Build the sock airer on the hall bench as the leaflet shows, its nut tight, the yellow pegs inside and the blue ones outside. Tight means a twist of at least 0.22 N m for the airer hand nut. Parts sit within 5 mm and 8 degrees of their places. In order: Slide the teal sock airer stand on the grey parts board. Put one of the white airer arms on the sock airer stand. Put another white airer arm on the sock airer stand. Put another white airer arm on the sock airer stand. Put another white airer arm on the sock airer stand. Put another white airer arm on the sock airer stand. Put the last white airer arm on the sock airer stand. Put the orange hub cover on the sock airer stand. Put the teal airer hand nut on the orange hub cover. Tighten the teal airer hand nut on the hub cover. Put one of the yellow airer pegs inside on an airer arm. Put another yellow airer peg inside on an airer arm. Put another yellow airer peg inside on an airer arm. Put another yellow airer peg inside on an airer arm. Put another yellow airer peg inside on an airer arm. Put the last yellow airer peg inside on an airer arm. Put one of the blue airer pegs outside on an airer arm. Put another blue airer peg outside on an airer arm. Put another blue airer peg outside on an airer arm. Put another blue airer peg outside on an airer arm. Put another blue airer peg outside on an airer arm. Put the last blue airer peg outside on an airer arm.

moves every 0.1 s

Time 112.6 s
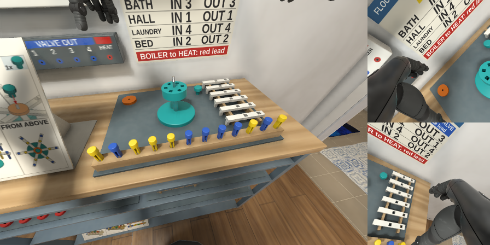C544 R551499322500600500507500600096t515488623i521606624m504606625r487607622l472604602e593508267 L457506333500600500493500400096t515512623i521394624m504394625r487393622l472396602e410516283 E504527

R500499499 L500499499
B501497499
B503491496
B506481492
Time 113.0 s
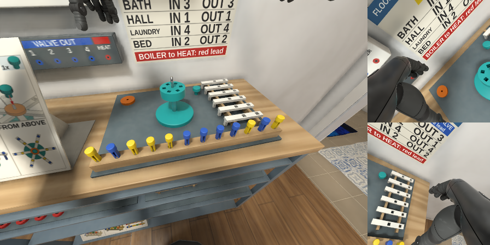C544 R551499322500600500507500600096t515488623i521606624m504606625r487607622l472604602e593508267 L457507333501600500493500400096t515512623i521394624m504394625r487393622l472396602e410516283 E504527

B510471488
B513462485
B515455481
B517448478
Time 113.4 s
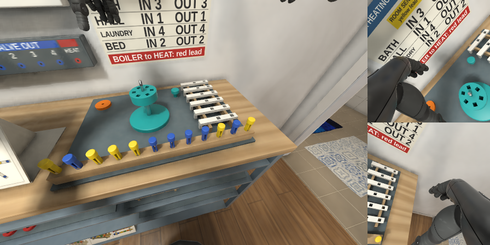C544 R552499322500600500507500600096t515488623i521606624m504606625r487607622l472604602e590508266 L457507333500600500493500400096t515512623i521394624m504394625r487393622l472396602e407516281 E504527

R500498497 B519442476
B521437475
B521435474
B522432472
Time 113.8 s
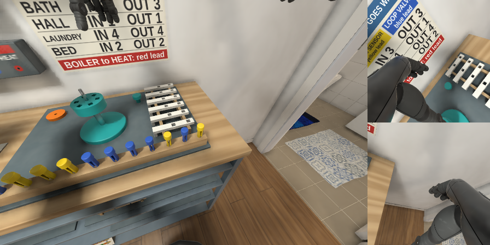C544 R551499322500600500507500600096t515488623i521606624m504606625r487607622l472604602e589508266 L457507333500600500493500400096t515512623i521394624m504394625r487393622l472396602e405516281 E504527

B522432472
B521434473
B520438474
B519441475
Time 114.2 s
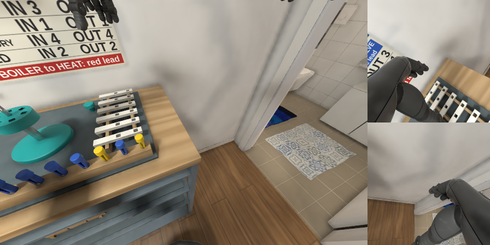C544 R551499322500600500507500600096t515488623i521606624m504606625r487607622l472604602e588508266 L457506333500600500493500400096t515512623i521394624m504394625r487393622l472396602e405516281 E504527

B517448478
B515454481
B513462485
B510471488
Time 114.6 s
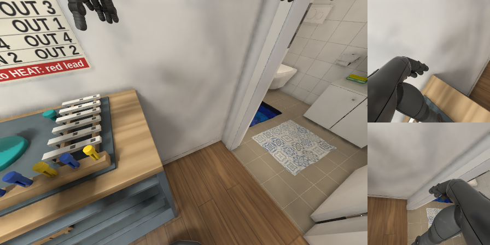C544 R551499322499600500507500600096t515488623i521606624m504606625r487607622l472604602e590508266 L457506333500600500493500400096t515512623i521394624m504394625r487393622l472396602e406516282 E504527

B507480492
B503490495
hold
hold
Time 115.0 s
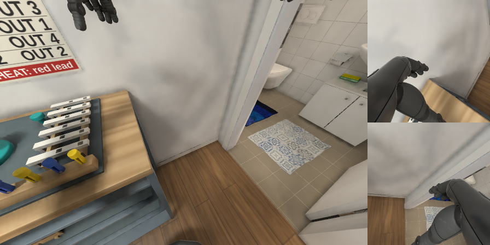C544 R551499322500600500507500600096t515488623i521606624m504606625r487607622l472604602e592508267 L456506333500600500493500400096t515512623i521394624m504394625r487393622l472396602e409516283 E504527

hold
hold
hold
hold
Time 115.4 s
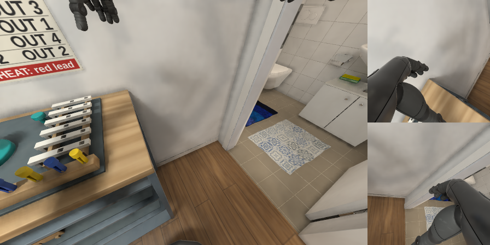C544 R551499322500600500507500600096t515488623i521606624m504606625r487607622l472604602e593508267 L457507333500600500493500400096t515512623i521394624m504394625r487393622l472396602e409516283 E504527

hold
hold
hold
R500496498 L500495498
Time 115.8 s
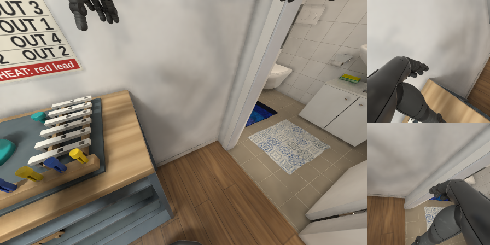C544 R551499322500600500507500600096t515488623i521606624m504606625r487607622l472604602e593508267 L457506333500600500493500400096t515512623i521394624m504394625r487393622l472396602e410516283 E504527

R500490497e499491496 L500490497e502493498
R500484496501500500500e500484493 L500484496501500500500e502488497
R500479495e500478491 L500479495e503483495
R500478496e499476491 L500477496e504481495
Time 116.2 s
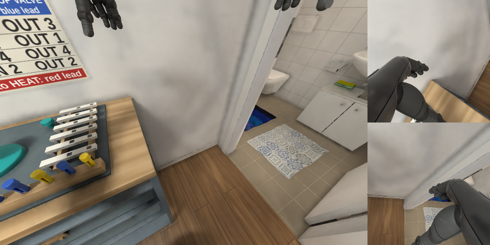C542 R551500325500600501507499600096t515488623i521606624m504606625r487607622l472604602e593509269 L457507336500600501493501400096t515512623i521394624m504394625r487393622l472396602e411519286 E504527

R500474498e497473490 L500474499e507478495
R500470499e494469490 L500470500e508474494
R500470499e494470490 L500471499e508474494
R500472499e495471491 L500472498501500500500e507475494
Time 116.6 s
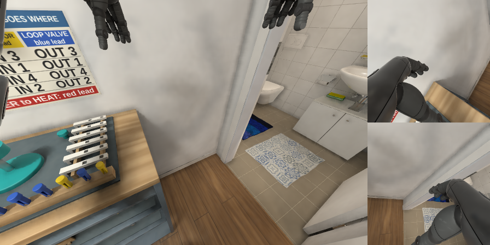C538 R552502333500600500507500600096t515488623i521606624m504606625r487607622l472604602e592511273 L458509344500600500493500400096t515512623i521394624m504394625r487393622l472396602e414522292 E504527

R500474499e497473491 L500474499e505477494
R500474499501500500500e496472492 L500474499e505475494
R500476500e497474492 L500476500e505476494
R500478499e497476493 L500478499e504478495
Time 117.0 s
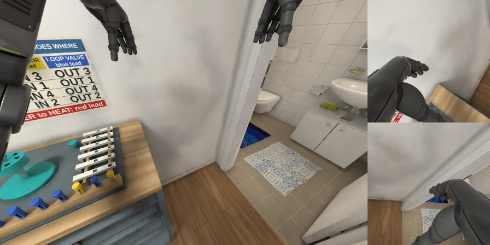C535 R552504340500600501507499600096t515488623i521606624m504606625r487607622l472604602e591512276 L458512351500600501493501400096t515512623i521394624m504394625r487393622l472396602e416525296 E504527

R500479499e497477494 L500479499e504479495
R500478499e496477495 L500478499e505479495
R500478499e496477495 L500478499500500500500e505479496
R500478499500500500500e496477496 L500478499e505478496
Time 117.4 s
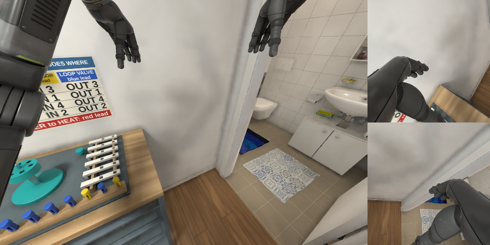C533 R553506346500600501507499600096t515488623i521606624m504606625r487607622l472604602e590513279 L458514357500600501493501400096t515512623i521394624m504394625r487393622l472396602e418526300 E504527

R500476500e495475495 L500476499e505477496
R500476500e495475495 L500476500e505477496
R500478500e496476496 L500478500e505478496
R500479499e497477496 L501479500e504479497
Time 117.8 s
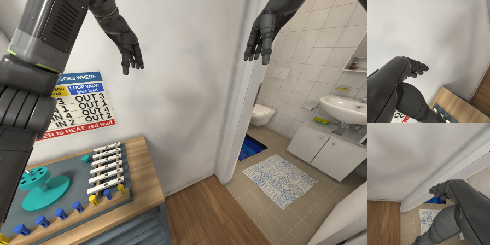C531 R553508351500600501507499600096t515488623i521606624m504606625r487607622l472604602e589514282 L459516362500600501493501400096t515512623i521394624m504394625r487393622l472396602e420528303 E504527

R500479499e497477496 L500479499e504479497
R500480499500500500500e498479497 L500480499e503480497
R500479499e497478498 L500479499500500500500e504480498
R500477500e497477498 L500478500e505478498
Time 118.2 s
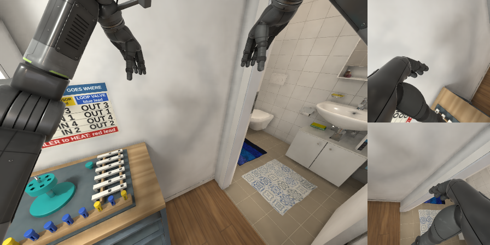C529 R553509355500600500507500600096t515488623i521606624m504606625r487607622l472604602e588515284 L459517366500600501493501400096t515512623i521394624m504394625r487393622l472396602e422529305 E504527

R500476500e497475497 L500476500e505477498
R500476500e496475497 L500476500e505477498
R500477499e497477498 L501477499500500500500e505478499
R500479499500500500500e498478499 L500478499e504479499
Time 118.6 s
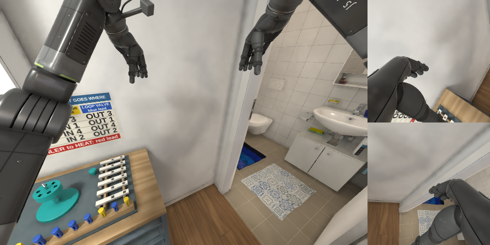C528 R554510358500600500507500600096t515488623i521606624m504606625r487607622l472604602e587515286 L459518369500600500493500400096t515512623i521394624m504394625r487393622l472396602e424530307 E504527

R500478499e498477499 L500478499e504479499
R500477500e498476499 L500478500e504479500
R500476500e498476499 L500477499e505479501
R500478499e499477499 L500478499500500500500e504481501
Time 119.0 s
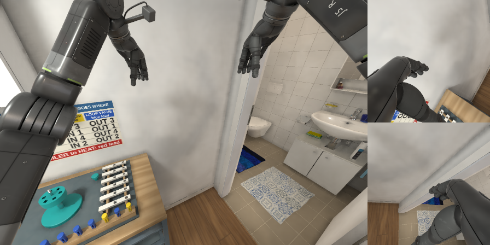C527 R554511360500600500507500600096t515488623i521606624m504606625r487607622l472604602e586515287 L459519371500600500493500400096t515512623i521394624m504394625r487393622l472396602e425532308 E504527

R500481499e501480500 L500481499e503483502
R500485499e504483500 L500485499e502487503
R500490499e503488501 L500490498e502493503
Re501494500 L500494498e503497502
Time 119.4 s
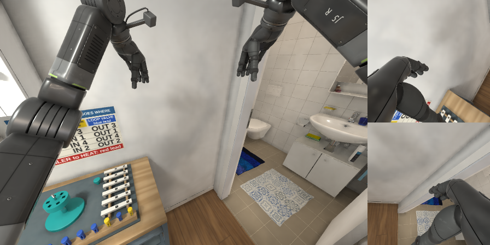C527 R554513361500600500507500600096t515488623i521606624m504606625r487607622l472604602e588515287 L459521371500600500493500400096t515512623i521394624m504394625r487393622l472396602e426533310 E504527

Le503500501
hold
R500497497
hold
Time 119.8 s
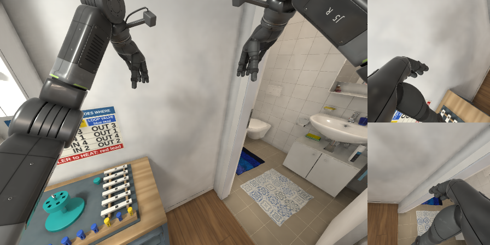C527 R554513360500600500507500600096t515488623i521606624m504606625r487607622l472604602e588515287 L459521371500600500493500400096t515512623i521394624m504394625r487393622l472396602e426533310 E504527

hold
L500499499 E506501
E526506
E557512
E591520
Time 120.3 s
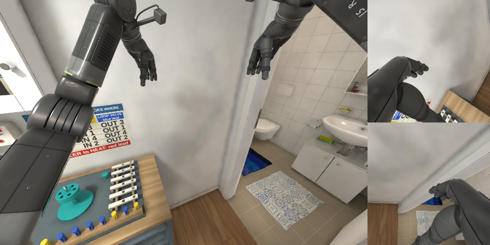C528 R565513355500600500516500599096t515488623i521606624m504606625r487607622l472604602e593514279 L472520374500600500484500401096t515512623i521394624m504394625r487393622l472396602e434533316 E509528

E620526
E638530
E644531
E636529
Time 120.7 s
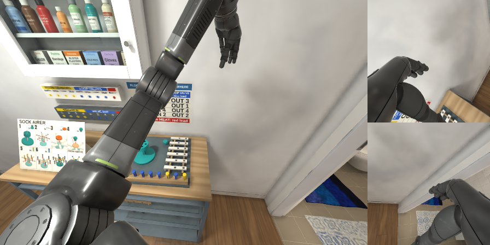C535 R622510304500600500564500577096t515488623i521606624m504606625r487607622l472604602e606512224 L552518368500600500436500423096t515512623i521394624m504394625r487393622l472396602e489530338 E540535

E615525
E582518
E547510
hold
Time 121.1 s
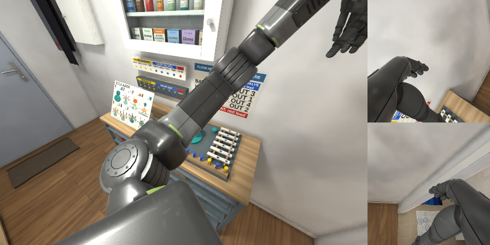C540 R642508249500600500590500544096t515488623i521606624m504606625r487607622l472604602e596510183 L604516336500600500410500456096t515512623i521394624m504394625r487393622l472396602e534528334 E563540

hold
hold
hold
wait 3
Li501500500r500505501
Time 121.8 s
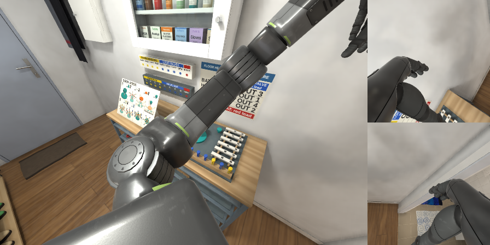C540 R643508245500600500591500542096t515488623i521606624m504606625r487607622l472604602e595510180 L607516333500600500409500458096t515512623i521394624m504394625r487393622l472396602e537528333 E565540

Lm501500500r500528499l501515506
Li502500500m502500500r501560478l505546502
Lr502560452l507564478
Lr504536447l506548454
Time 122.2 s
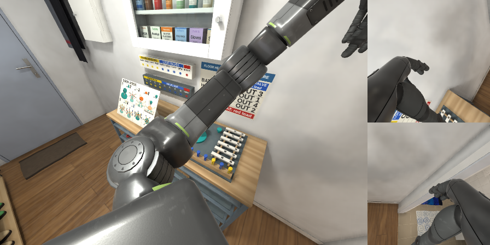C540 R643508245500600500591500542096t515488623i521606624m504606625r487607622l472604602e595510180 L607516333500600500409500458096t515512623i523395624m506394625r490458589l477453595e537528333 E565540

Ll503521458
Ll500500478
Ll501500496
L497500501r500500499l501500498
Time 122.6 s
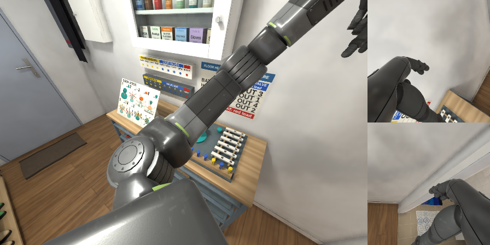C540 R643508245500600500591500542096t515488623i521606624m504606625r487607622l472604602e595510180 L607516333500600500409500458096t515512623i523394624m506394625r490460567l479462563e537528333 E565540

L494502503500499500500l501500498
L485511510500498500500e487509518
L471527521500496500500e467519538
L456544533500494500500l500500499e443526554
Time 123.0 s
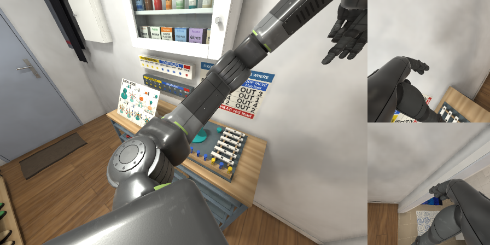C540 R643508245500600500591500542096t515488623i521606624m504606625r487607622l472604602e594510181 L600523339500600501411501455096t515512623i523394624m506394625r490460566l479461561e531532340 E565540

L444557542500492500500e419528558
L436566547499491500500e408531551
L434569547498491501500e410535537
L436568545498491501500e413539524
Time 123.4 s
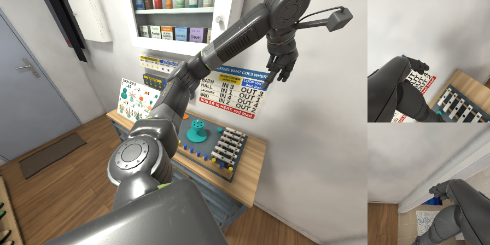C540 R643508245500600500591500542096t515488623i521606624m504606625r487607622l472604602e595509180 L577547356500600500417500445096t515512623i523394624m506394625r490460566l479461560e500544359 E565540

L437567545499491501500e413535513
L438566545500490500500
L438566545500490501500
L437566545500491500500
